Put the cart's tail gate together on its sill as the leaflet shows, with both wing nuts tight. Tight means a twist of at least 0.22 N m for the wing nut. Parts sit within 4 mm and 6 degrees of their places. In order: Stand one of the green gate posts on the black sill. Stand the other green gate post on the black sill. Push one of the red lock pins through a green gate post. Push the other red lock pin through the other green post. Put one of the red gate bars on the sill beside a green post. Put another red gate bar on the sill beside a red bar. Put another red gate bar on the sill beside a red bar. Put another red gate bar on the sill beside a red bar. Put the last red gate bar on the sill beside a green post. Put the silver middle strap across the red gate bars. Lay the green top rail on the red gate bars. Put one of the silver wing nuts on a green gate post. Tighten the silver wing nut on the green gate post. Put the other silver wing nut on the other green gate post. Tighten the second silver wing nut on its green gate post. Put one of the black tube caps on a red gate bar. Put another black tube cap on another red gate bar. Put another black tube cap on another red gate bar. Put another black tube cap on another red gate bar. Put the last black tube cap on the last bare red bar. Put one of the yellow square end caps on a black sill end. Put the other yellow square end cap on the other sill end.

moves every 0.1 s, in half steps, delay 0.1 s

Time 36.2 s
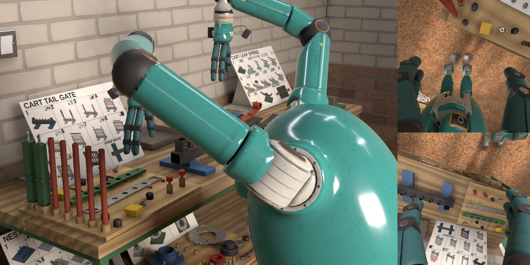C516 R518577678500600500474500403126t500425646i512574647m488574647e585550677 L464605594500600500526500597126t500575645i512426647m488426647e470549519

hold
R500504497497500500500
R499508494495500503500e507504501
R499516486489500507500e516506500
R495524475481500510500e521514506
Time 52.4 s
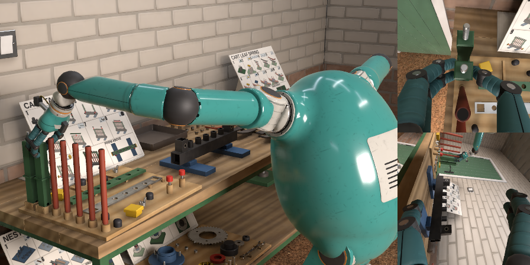C516 R580641744415479452527404493126t500425646i512574647m488574647e668591785 L391619624452582532556500583018t500518645i512482646m488482646e488579577

L500462500
L497452500
L499446502
L502442507
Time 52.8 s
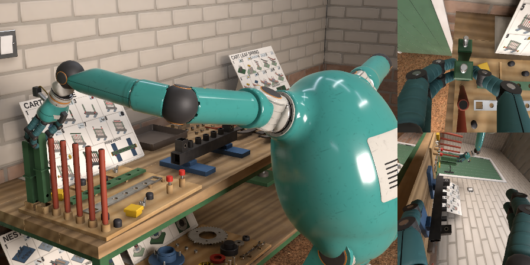C516 R580641744415479452527404493126t500425646i512574647m488574647e668591785 L391612624452582532556500583018t500518645i512482646m488482646e488578578

L506440512
L519444524
L533450535
L545462549500502500500
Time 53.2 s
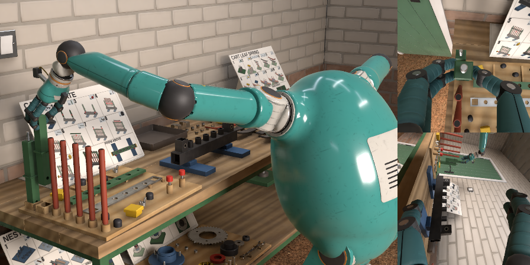C516 R580641744415479452527404493126t500425646i512574647m488574647e668591785 L393600627452582532556500583018t500518645i512482646m488482646e486576580

L555472563
L563478572500502497500e497504500
L568480578
L566476580
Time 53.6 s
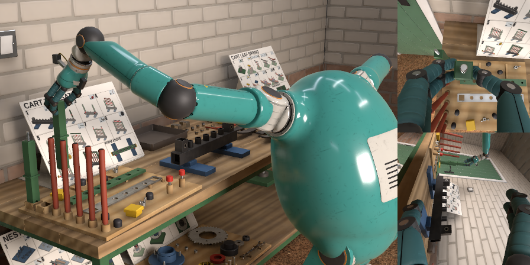C516 R580641744415479452527404493126t500425646i512574647m488574647e668591785 L404593639453582532556500583018t500518645i512482646m488482646e486576580

L566480577498502499500
L569480574
L569486574501502498500
L569490574
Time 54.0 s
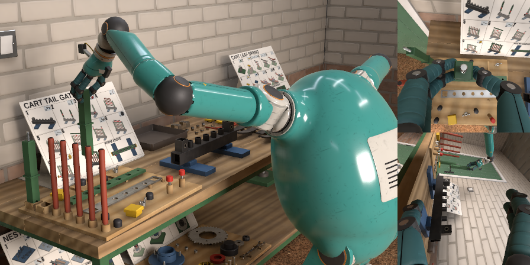C516 R580641744415479452527404493126t500425646i512574647m488574647e668591785 L419589657453582532557500582018t500518645i512482646m488482646e485574583

L567492576
L569494577500502500500
L569498577
L569500574
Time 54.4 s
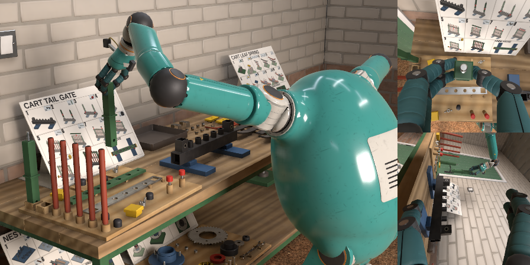C516 R580641744415479452527404493126t500425646i512574647m488574647e668591785 L434587673453582533558500582018t500518645i512482646m488482646e481570589

L564500567
L540498543e492478529
L514498514
hold
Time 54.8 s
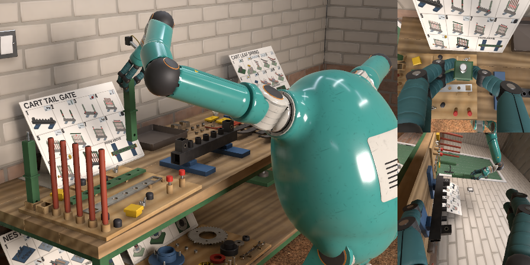C516 R580641744415479452527404493126t500425646i512574647m488574647e668591785 L446588687453582533558500582018t500518645i512482646m488482646e478565597

hold
hold
hold
L532496531
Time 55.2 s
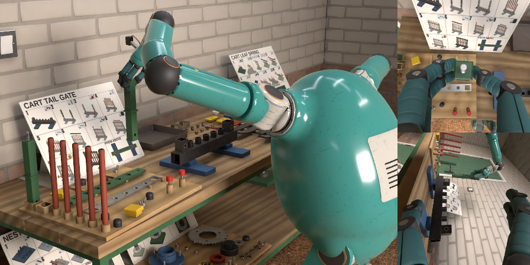C516 R580641744415479452527404493126t500425646i512574647m488574647e668591786 L446588687454582533558500581018t500518645i512482646m488482646e478565597

L564496560
L577496573
L574496571e493460569
L573496572
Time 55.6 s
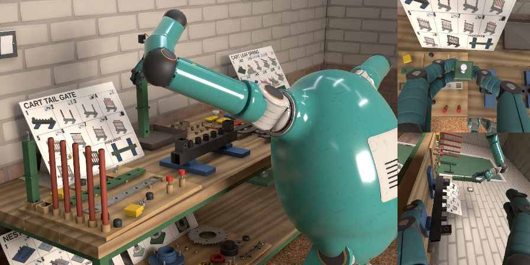C516 R580641744415479452527404493126t500425646i512574647m488574647e668591786 L457587697454582533558500581018t500518645i512482646m488482646e476560606

L573496575
L573498578e506460590
L570496575
L572496574
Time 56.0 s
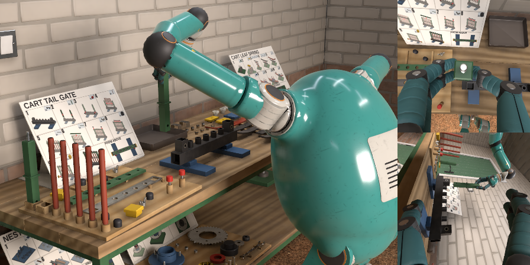C516 R580641744415479452527404493126t500425646i512574647m488574647e668591786 L473587713454582533558500582018t500518645i512482646m488482646e476551625

L570498570e525470587
L568500571
L571500571
L573496572
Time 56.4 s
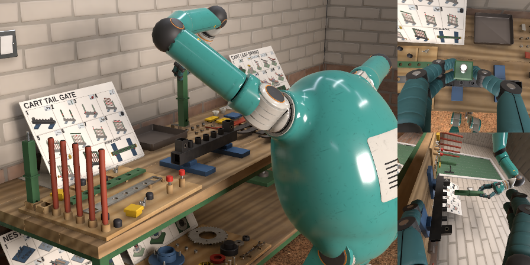C516 R580641744415479452527404493126t500425646i512574647m488574647e668591785 L488587729454582533558500582018t500518645i512482646m488482646e480545644

L568496571e546480583
L567496570
L569496567
L569498567t500470484
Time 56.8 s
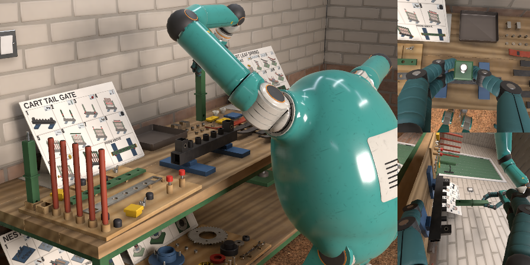C516 R580641744415479452528404493126t500425646i512574647m488574647e668591785 L503587745453582533558500582018t500518645i512482646m488482646e490541663

L567498567
L559502561e556500561
L551504554
L542508547
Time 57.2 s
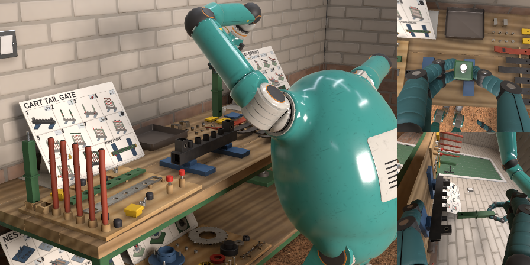C516 R580641744415479452527404493126t500425646i512574647m488574647e668591785 L517587760454582533558500582018t500518645i512482646m488482646e502541679

L534512541
L525512533
L519512524
L513508516
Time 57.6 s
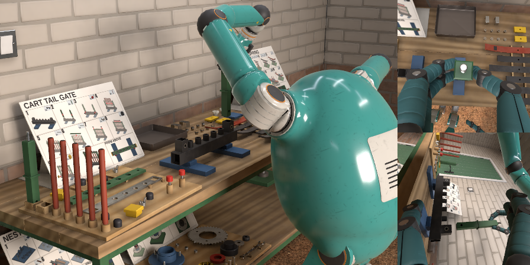C516 R580641744415479452527404493126t500425646i512574647m488574647e668591785 L525589769454582533558500582018t500518645i512482646m488482646e510543688

L510504510
hold
L502498501
hold
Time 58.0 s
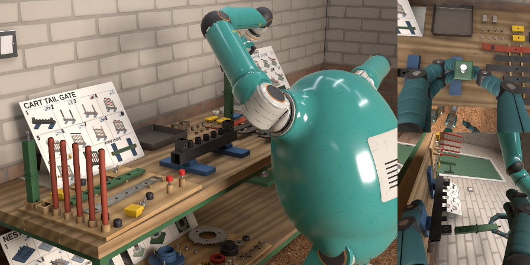C516 R580641744415479452527404493126t500425646i512574647m488574647e668591785 L527591772454582533558500581018t500518645i512482646m488482646e513544690

hold
hold
L501500498
L501502498499498502500
L501506498497496503500
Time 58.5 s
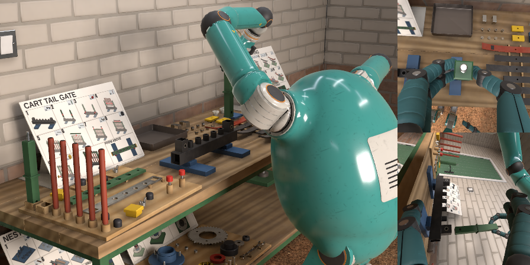C516 R580641744415479452527404493126t500425646i512574647m488574647e668591785 L527591772454582533558500581018t500518645i512482646m488482646e513544690

L504508498
L504510498497498500500
L501510498
L501508498499500502500
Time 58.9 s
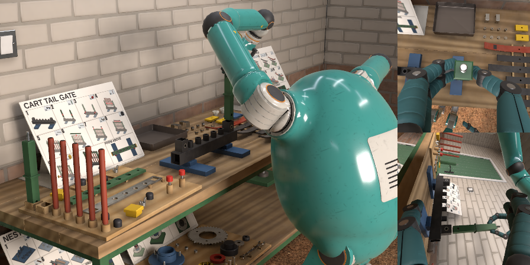C516 R580641744415479452527404493126t500425646i512574647m488574647e668591785 L528593771452582530556502583018t500518645i512482646m488482646e514545691

L501508498
L501508498
L501512498
L500516500
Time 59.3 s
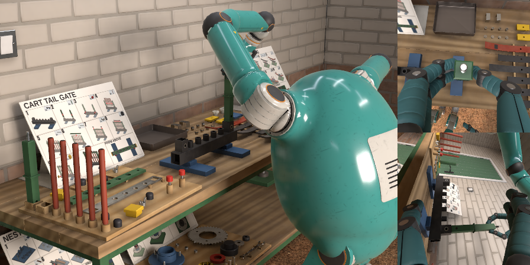C516 R580641744415479452527404493126t500425646i512574647m488574647e668591785 L528595771451582531556503583018t500518645i512482646m488482646e514545692

L500498500
hold
hold
hold
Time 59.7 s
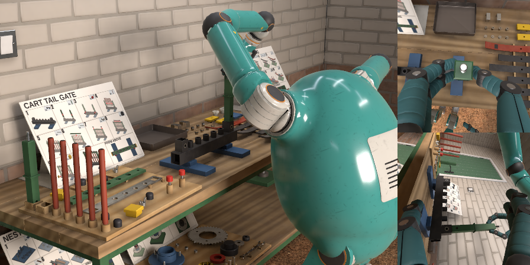C516 R580641744415479452527404493126t500425646i512574647m488574647e668591786 L528595771451582530556503583018t500518645i512482646m488482646e514545692

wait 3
L499500502
L496500502
hold
L497502500
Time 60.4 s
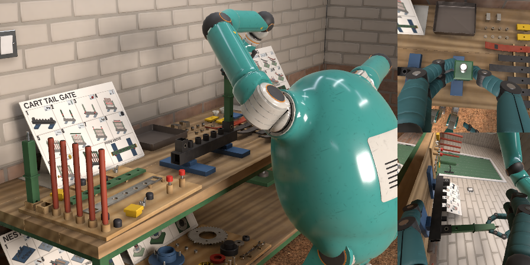C516 R580641744415479452527404493126t500425646i512574647m488574647e668591785 L527595771451582530556503583018t500518645i512482646m488482646e514546692

L499504502
L500506500
L502508501
L502510501
L500498500500500500500
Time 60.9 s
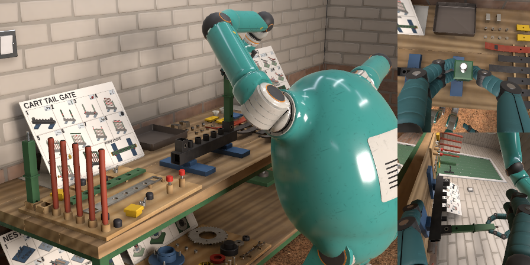C516 R580641744415479452527404493126t500425646i512574647m488574647e668591786 L527595772451582531556503583018t500517644i512482646m488482646e514546692

L500498500
hold
hold
hold
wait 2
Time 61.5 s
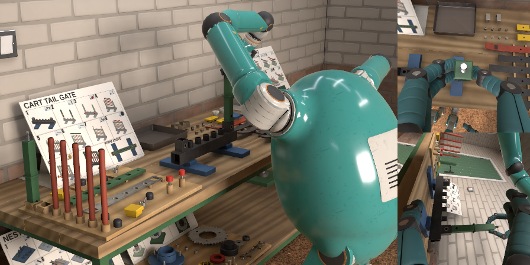C516 R580641744415479452527404493126t500425646i512574647m488574647e668591785 L527595772451582531556503583018t500518645i512482646m488482646e514546692

L500498500
L500496500
L500492500
L502490501
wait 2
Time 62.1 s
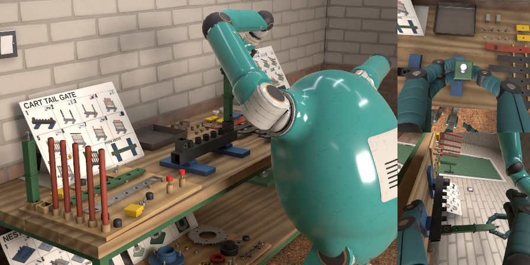C516 R580641744415479452527404493126t500425646i512574647m488574647e668591785 L527594772451582531556503583018t500518645i512482646m488482646e514545692

hold
L501498498
L500498497
L501498496
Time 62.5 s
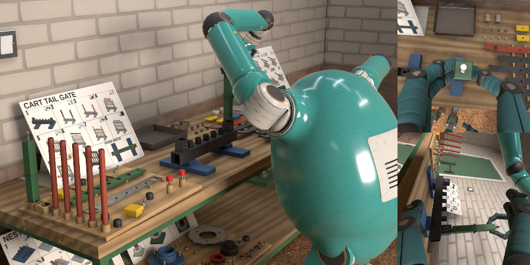C516 R580641744415479452527404493126t500425646i512574647m488574647e668591785 L527594772451582531556503583018t500518645i512482646m488482646e514545692

hold
L500500497
L498502499
L500504500
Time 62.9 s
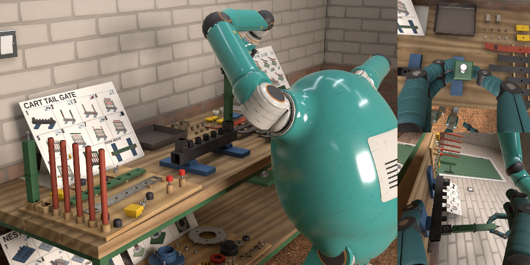C516 R580641744415479452527404493126t500425646i512574647m488574647e668591785 L527594771451582531556503583018t500518645i512482646m488482646e514545691

L500506500
L501508498
L500508500
L500508500t500471485m500527487
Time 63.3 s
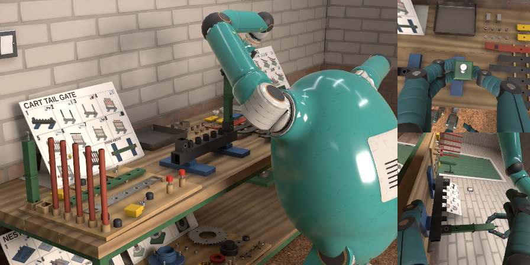C516 R580641744415479452527404493126t500425646i512574647m488574647e668591785 L527595771451582531556503583018t500518645i512482646m488482646e513546692

L503508500
L503510500
L500510500
L500508500
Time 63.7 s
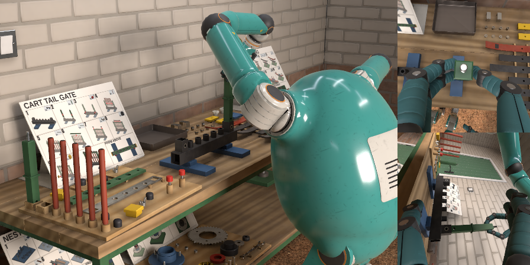C516 R580641744415479452527404493126t500425646i512574647m488574647e668591785 L527597771451582531556503583018t500518645i512482646m488482646e513546692

L501506498
L501508498
L501510498
L501510498
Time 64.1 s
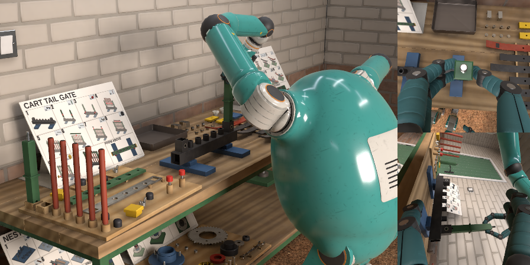C516 R580641744415479452527404493126t500425646i512574647m488574647e668591785 L527599771451582531556503583018t500518645i512482646m488482646e513547692

L501510498
L500508500
L500508500
L501508498
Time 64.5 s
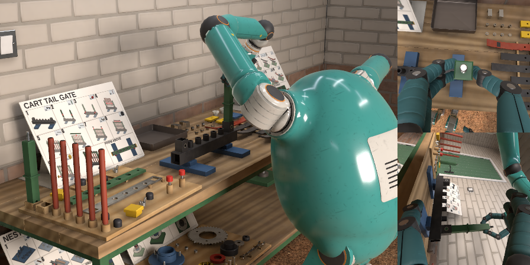C516 R580641744415479452527404493126t500425646i512574647m488574647e668591785 L527602771451582531556503583018t500518645i512482646m488482646e512548693

L500510500498500499500
L500510500
L500510500
L501506498
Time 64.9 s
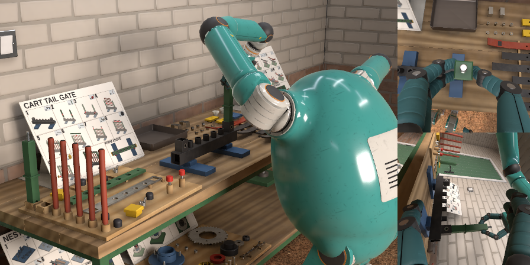C516 R580641744415479452527404493126t500425646i512574647m488574647e668591785 L527604771452582530556503583018t500518645i512482646m488482646e512549693

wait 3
L500506500
L500508500
L501510498
hold
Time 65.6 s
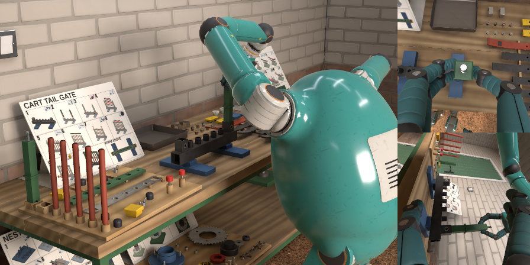C516 R580641744415479452527404493126t500425646i512574647m488574647e668591786 L527605771451582531556502583018t500518645i512482646m488482646e511549693

L500512500
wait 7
L500498500500500500500
hold
hold
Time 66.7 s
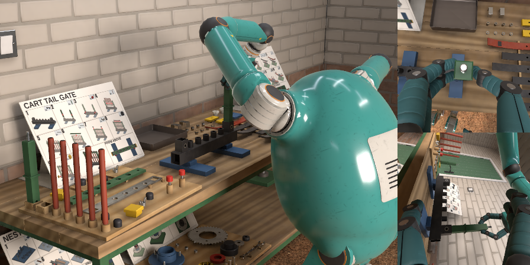C516 R580641744415479452527404493126t500425646i512574647m488574647e668591786 L527605771451582531556502583018t500518645i512482646m488482646e511549693

L500500500
hold
L500498500
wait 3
L500500500t500476489i500522491m500522491
Lt500490497i500509497m500509497
Lt500501500i500499500m500499500
Lt500502500i500498500m500498500
Lt500503500i500497500m500497500
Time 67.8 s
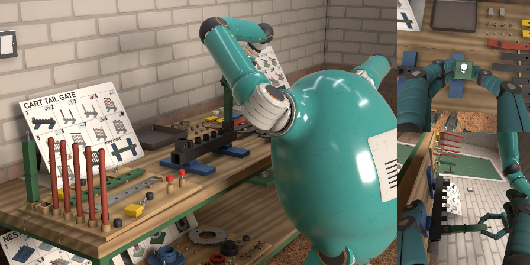C516 R580641744415479452527404493126t500425646i512574647m488574647e668591785 L527604771451582531556502583022t500520645i512481647m488481647e511549693

Lt500503500i500496500m500496500
Lt500512500i500489500m500489500
Lt500512500i500488500m500488500
hold
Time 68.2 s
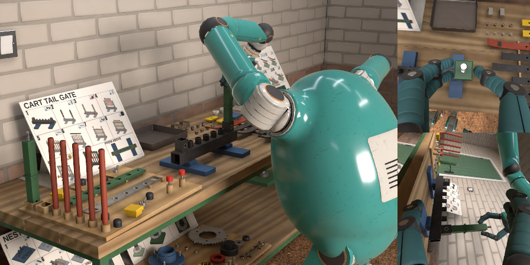C516 R580641744415479452527404493126t500425646i512574647m488574647e668591785 L527605771451582531556502583036t500527645i512474647m488474647e511549693

hold
Lt500502500
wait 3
L501500498t500501500i500499500m500499500
L501494498t500502500
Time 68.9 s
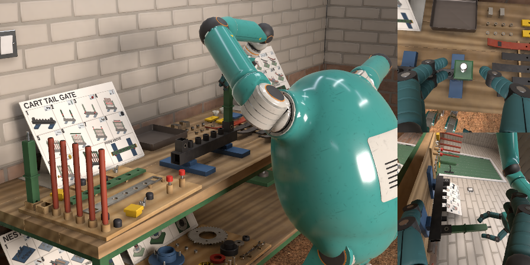C516 R580641744415479452527404493126t500425646i512574647m488574647e668591785 L527605771451582531556502583050t500534645i512467647m488467647e511549693

L501476498498500499500
L500458500t500502500i500498500m500498500
L500444500
L500438503
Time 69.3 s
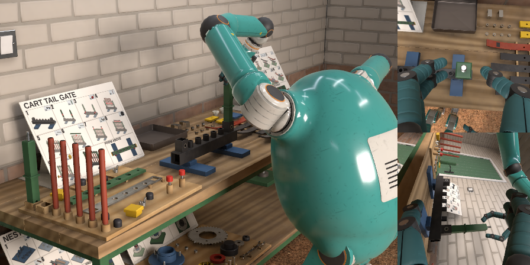C516 R580641744415479452527404493126t500425646i512574647m488574647e668591785 L527598771452582530556503583053t500536645i512466647m488466647e512548692

L494440498
L486448489
L467460473
L450474460
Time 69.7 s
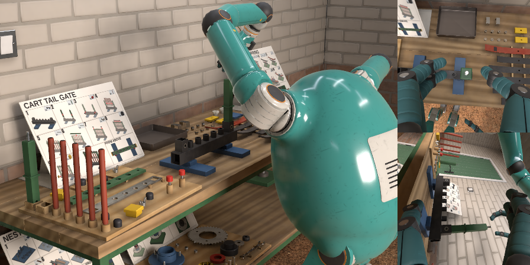C516 R580641744415479452527404493126t500425646i512574647m488574647e668591785 L525586769452582530556503583054t500536645i512465647m488465647e513543690

L436488445
L426500432
L421506426
L418506423e433498417
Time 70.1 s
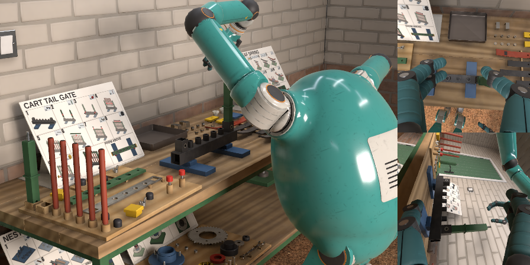C516 R580641744415479452527404493126t500425646i512574647m488574647e668591785 L511584756452582531556502582054t500536645i512465647m488465647e501541678

L420504427
L420502430
L418502433
L417500435
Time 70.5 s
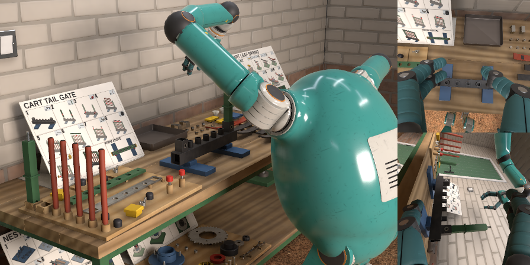C516 R580641744415479452527404493126t500425646i512574647m488574647e668591786 L493585741452582531557502582054t500536645i512465647m488465647e487542659

L418502433
L418506430e468522412
L419504429
L419502429
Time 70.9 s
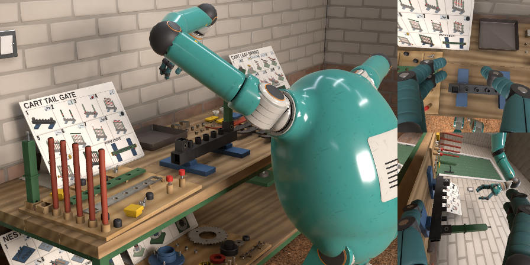C516 R580641744415479452527404493126t500425646i512574647m488574647e668591786 L475585725452582531556502582054t500536645i512465647m488465647e478547641

L419504429
L420504427
L420508427
L420510427
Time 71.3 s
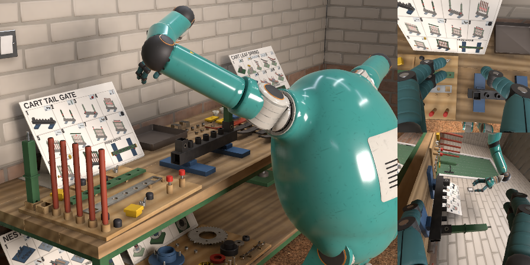C516 R580641744415479452527404493126t500425646i512574647m488574647e668591786 L457586709452582530556502583054t500536645i512465647m488465647e474554622

L420510427
L418508426
L421510426
L424510425
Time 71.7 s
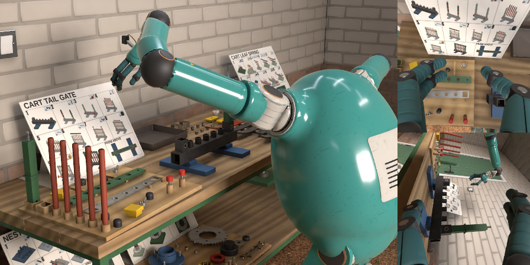C516 R580641744415479452527404493126t500425646i512574647m488574647e668591786 L439588693452582530556502583054t500536645i512465647m488465647e475562606

L427510428
L429510429500498500500
L428508426
L430506425500498503500
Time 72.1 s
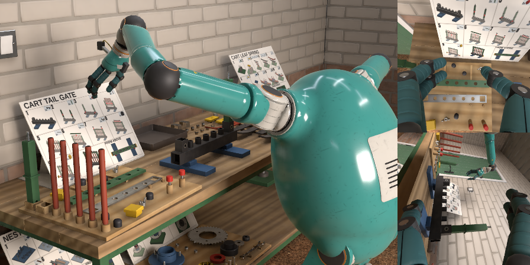C516 R580641744415479452527404493126t500425646i512574647m488574647e668591786 L423591677452582530556502583054t500536645i512465647m488465647e478567595

L427508422
L424512423500498500500
L422514421
L425512421
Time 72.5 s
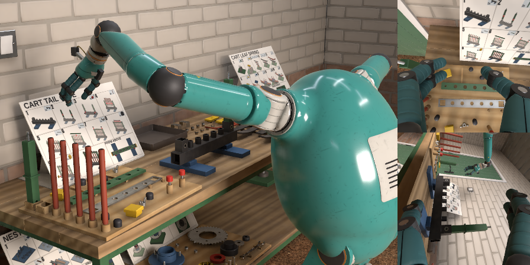C516 R580641744415479452527404493126t500425646i512574647m488574647e668591786 L407593660452582530555502583054t500536645i512465647m488465647e481570589

L429510422499498502500
L434512423
L440518428
L443524433
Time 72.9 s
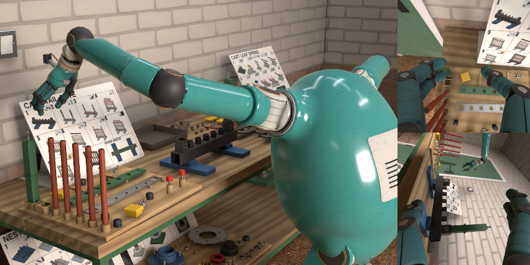C516 R580641744415479452527404493126t500425646i512574647m488574647e668591786 L392596643451582529555503584054t500536645i512465647m488465647e481571589

L452526448
L465524461
L477516474
L488510483
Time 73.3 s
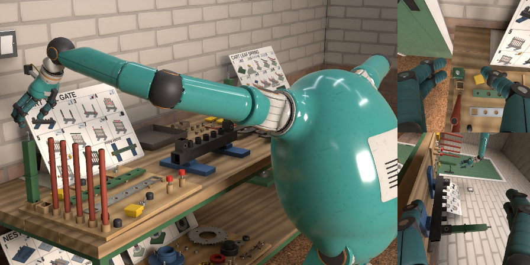C516 R580641744415479452527404493126t500425646i512574647m488574647e668591786 L383601632451582529555503584054t500536645i512465647m488465647e479572590

hold
L500502497
L500500500
hold
Li500501500m500501500
L500504500t500496500i500503500m500503500
